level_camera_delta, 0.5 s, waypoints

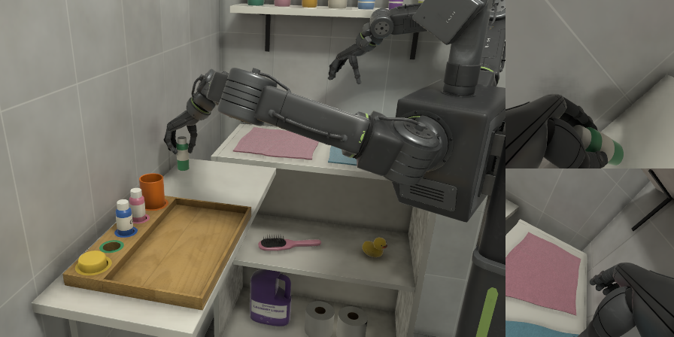R 297 305 1471, 0 100 0, -79 0 62, 81, tips 13 -10 103, 18 89 104, 3 90 105, -11 90 102, -24 88 86. L -181 436 1167, 0 100 0, 97 0 -23, 25, tips 13 -19 104, 17 -56 105, 3 -56 105, -11 -49 102, -23 -51 92. Base. Camera 538, 1 39 92, 100 -2 0

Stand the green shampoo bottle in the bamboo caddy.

R500500499500500500500 L473431397500500500485t502479493i499512496m501509497r500500500l500499500
